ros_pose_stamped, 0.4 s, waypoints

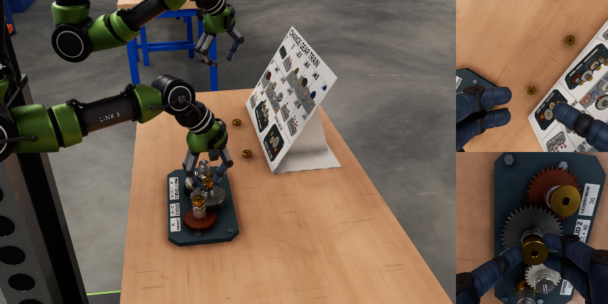R 357 -106 90, -3 0 -100, -98 -21 3, 19, tips 0 -17 145, 12 19 146, -12 18 146. L 419 202 251, 0 0 -100, 85 52 0, 38, tips 0 28 130, 12 -27 130, -12 -27 131. Base. Camera 327 -951 698, 8 84 -53, 99 -10 -2
right_pose: {position: {x: 0.3568, y: -0.1063, z: 0.0903}, orientation: {x: 0.778, y: -0.628, z: -0.010, w: 0.011}}
right_gripper: {position: 0.0185}
right_thumb: {thumb_x: 0.0000, thumb_y: -0.0175, thumb_z: 0.1446}
right_index: {index_x: 0.0115, index_y: 0.0188, index_z: 0.1463}
right_middle: {middle_x: -0.0115, middle_y: 0.0176, middle_z: 0.1464}
left_pose: {position: {x: 0.4186, y: 0.2023, z: 0.2515}, orientation: {x: 0.490, y: 0.872, z: 0.000, w: 0.000}}
left_gripper: {position: 0.0376}
left_thumb: {thumb_x: 0.0000, thumb_y: 0.0279, thumb_z: 0.1297}
left_index: {index_x: 0.0115, index_y: -0.0267, index_z: 0.1304}
left_middle: {middle_x: -0.0115, middle_y: -0.0269, middle_z: 0.1308}
base: {forward: 0.0000, left: 0.0000, turn_left: 0.000}

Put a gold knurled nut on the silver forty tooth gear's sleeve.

right_pose: {position: {x: 0.3575, y: -0.1072, z: 0.0874}, orientation: {x: 0.669, y: -0.743, z: -0.013, w: 0.010}}
right_gripper: {position: 0.0035}
right_thumb: {thumb_x: 0.0000, thumb_y: -0.0075, thumb_z: 0.1416}
right_index: {index_x: 0.0115, index_y: 0.0073, index_z: 0.1425}
right_middle: {middle_x: -0.0115, middle_y: 0.0071, middle_z: 0.1428}
left_gripper: {position: 0.0373}
left_thumb: {thumb_x: 0.0000, thumb_y: 0.0276, thumb_z: 0.1299}
left_index: {index_x: 0.0115, index_y: -0.0268, index_z: 0.1303}
left_middle: {middle_x: -0.0115, middle_y: -0.0269, middle_z: 0.1306}
